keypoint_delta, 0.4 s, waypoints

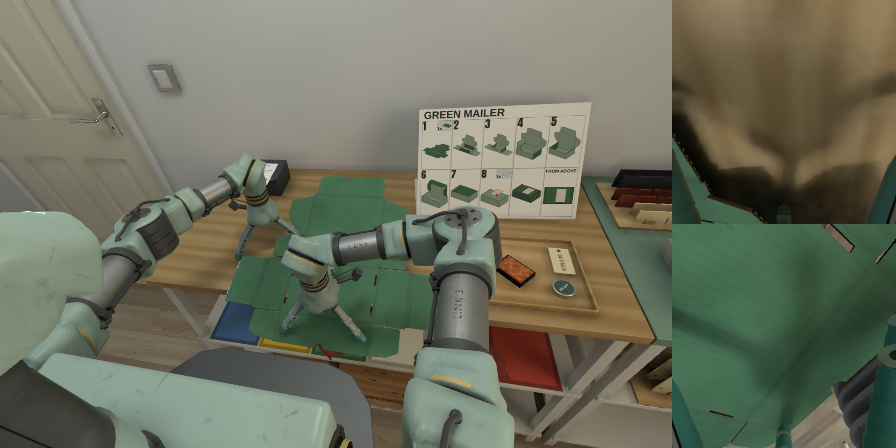R -102 709 444, 2 99 10, -19 10 -98, 142, tips 0 -110 127, 94 54 131, -92 53 133. L -269 705 703, -1 100 0, -20 0 98, 142, tips 0 108 127, 94 -54 130, -95 -55 130. Base. Camera 1506, -8 69 72, 99 11 0

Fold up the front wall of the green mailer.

R506499524486536441490463451t500502501i502501497m496502495 L496495497513503497515496497t500501499i501498499m497499497 B500500500
